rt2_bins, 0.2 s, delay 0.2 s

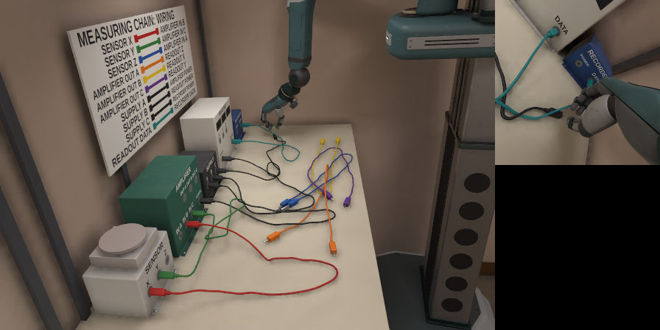R 546 -184 47, -1 -27 -96, 100 -2 0, 13, tips 16 36 122, 23 64 124, 6 64 124. Base. Camera 177 1160 567, 31 -84 -44, -95 -30 -9

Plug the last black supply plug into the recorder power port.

0 128 129 120 128 128 128 182 128 128 128 129 129 128 128 128 128 128 128 128
